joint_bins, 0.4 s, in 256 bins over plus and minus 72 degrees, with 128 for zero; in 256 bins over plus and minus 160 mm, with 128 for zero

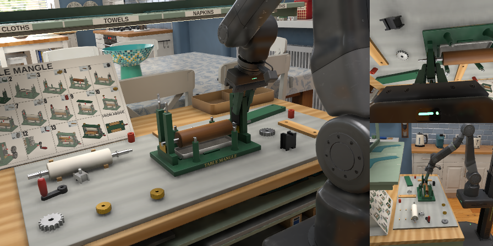R joints 3 22 105 1 34 -4, 497 -89 905, 32 -1 -95, 1 100 0, 22. Torso joints 376. Base. Camera -240 480 1184, 84 -44 -32, -49 -87 -7

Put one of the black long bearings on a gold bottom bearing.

128 129 128 128 127 128 34 128 128 128 128
